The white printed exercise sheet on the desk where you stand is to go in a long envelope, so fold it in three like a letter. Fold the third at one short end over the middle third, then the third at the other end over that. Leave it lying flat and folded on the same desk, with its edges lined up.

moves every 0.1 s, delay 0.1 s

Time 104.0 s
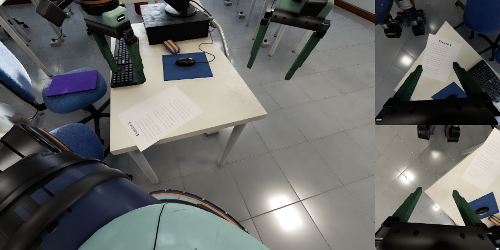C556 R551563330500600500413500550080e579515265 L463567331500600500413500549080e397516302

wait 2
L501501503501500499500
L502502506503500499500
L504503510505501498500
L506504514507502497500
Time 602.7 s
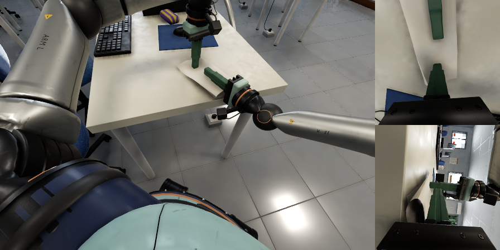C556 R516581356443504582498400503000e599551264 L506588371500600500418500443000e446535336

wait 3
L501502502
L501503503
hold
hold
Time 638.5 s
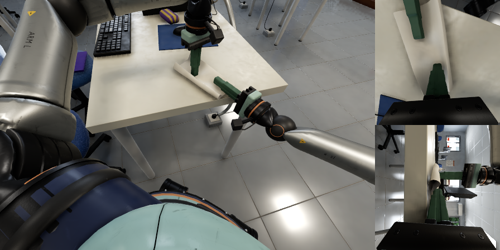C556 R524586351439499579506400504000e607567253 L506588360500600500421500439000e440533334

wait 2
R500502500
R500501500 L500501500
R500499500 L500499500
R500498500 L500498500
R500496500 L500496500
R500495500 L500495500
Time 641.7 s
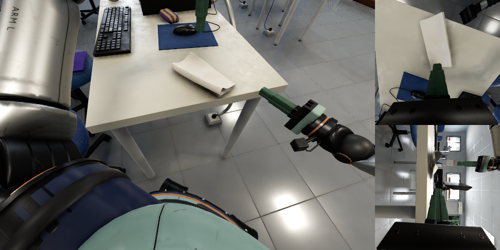C556 R555582333439501579505400505000e622554228 L508554364500600500421500439000e451518330

R512488484500500500540 L482492485500500500540e477489494
R517484478500500500540 L476488479500499500540e470485490
R518483477500500500540 L475487477499499500540e469488489
R517484478500499500540 L473487476499500500540e469491488
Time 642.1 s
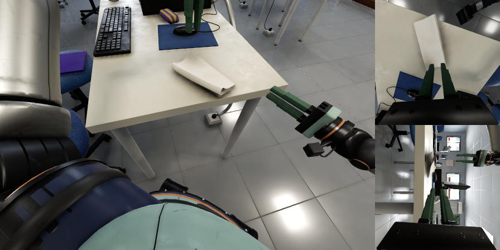C556 R561577326439501579506400505021e625548217 L500551357500600500421500438026e439513326

R514487482500499500540 L473487476500500500540e470490486
R508493490500500500540 L476488479500500500540e474492487
R503497497500500500536 L480490482499500500532e480494489
R500500500 L488495490
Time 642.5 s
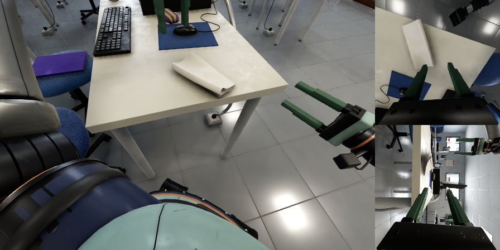C556 R566572320439501579506400505057e625544211 L490545347500600500421501439062e427509320

hold
hold
hold
hold
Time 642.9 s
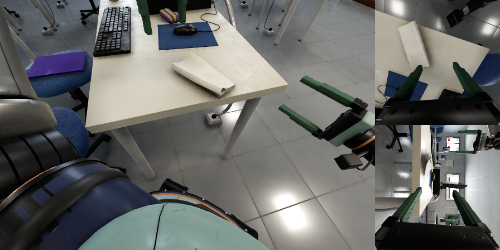C556 R566572320438501579506400505080e625544211 L488544345500600499421500439080e426509320

hold
hold
R501500500 L501500499
hold
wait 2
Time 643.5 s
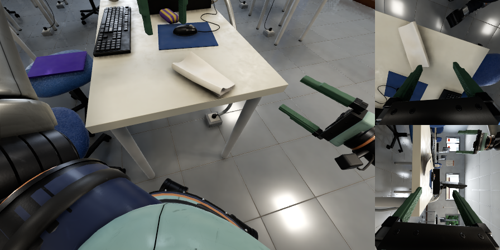C556 R566572320438501579505400505080e625544211 L488544345500600499421500439080e427509320

hold
hold
hold
hold
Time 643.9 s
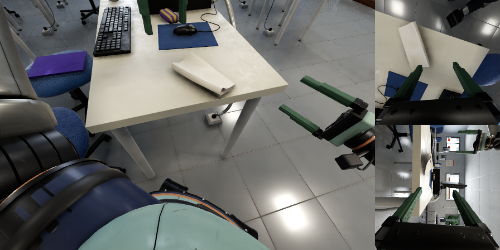C556 R566572320438501579506400505080e625544211 L488544345500600499421500439080e427509320

hold
hold
hold
hold
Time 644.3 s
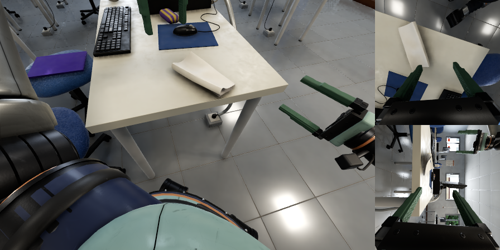C556 R566572320438501579506400505080e625544211 L488544345500600499421500439080e427509320

done
